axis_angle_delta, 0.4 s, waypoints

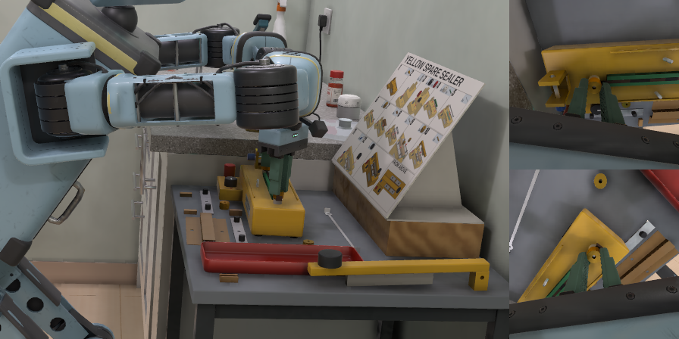R 460 -80 93, 0 0 -100, -62 -79 0, 19. L 462 130 93, 1 0 -100, -28 -96 0, 19. Base. Camera 217 -1636 536, 12 96 -25, 99 -10 9

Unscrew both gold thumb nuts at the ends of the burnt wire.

right position: 0.0 0.0 0.0; rotation: 0.00 0.00 1.00 53.1; gripper: 1.4
left position: 0.0 0.0 0.0; rotation: -0.01 0.00 1.00 53.1; gripper: 1.4
base: 0.0 0.0 0.0
